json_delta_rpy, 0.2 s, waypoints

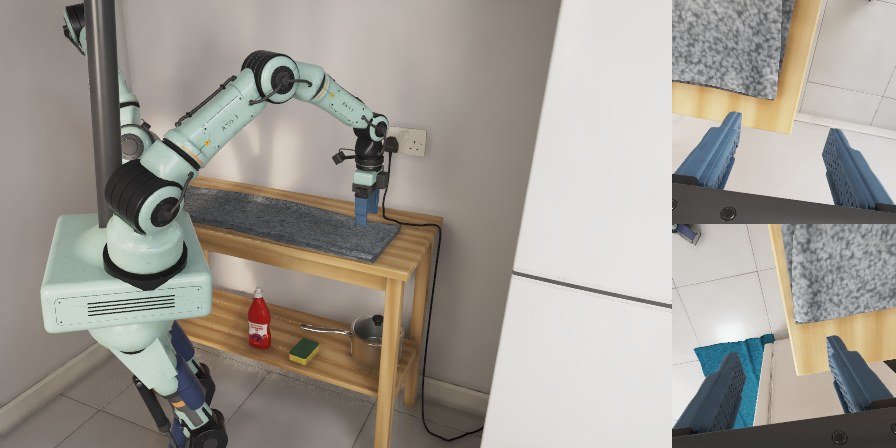R 493 -21 904, 2 3 -100, 71 71 4, 72. L -58 568 906, 2 3 -100, -70 -71 -4, 71. Camera -43 -1098 1372, 36 85 -38, 93 -38 3

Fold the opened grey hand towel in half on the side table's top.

{"right": {"position": {"x": -37.3, "y": -38.8, "z": 50.0}, "rotation": {"roll": 0.0, "pitch": 0.2, "yaw": 0.0}, "grip": 0.86}, "left": {"position": {"x": -37.3, "y": -38.8, "z": 50.0}, "rotation": {"roll": -0.4, "pitch": -0.1, "yaw": -0.1}, "grip": 0.86}}
